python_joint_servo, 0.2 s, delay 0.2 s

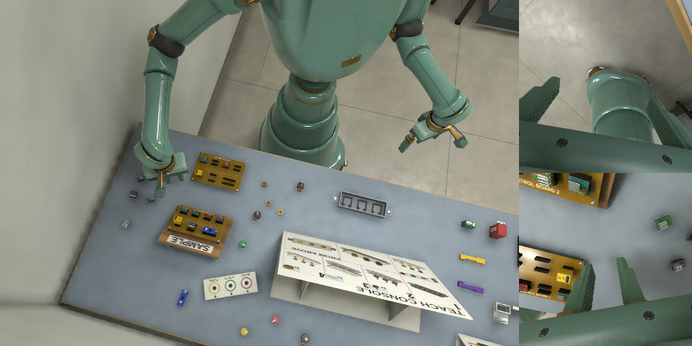R joints -29 36 33 95 78 -103 19, 183 -567 895, 0 2 -100, -17 -98 -2, 29. L joints 7 -2 -10 96 43 -126 54, 372 176 879, 0 0 -100, 0 -100 0, 110. Torso joints 488. Base. Camera 616 -485 1896, -32 15 -94, 41 91 0
right.servo_j([-0.508, 0.635, 0.581, 1.658, 1.365, -1.793, 0.333])
right.gripper.move(0.029)
left.servo_j([0.121, -0.035, -0.173, 1.669, 0.755, -2.198, 0.946])
left.gripper.move(0.110)
torso.move(0.488)
base.move(0.000, 0.000, 0.000)

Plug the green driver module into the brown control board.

right.servo_j([-0.457, 0.649, 0.601, 1.573, 1.358, -1.798, 0.568])
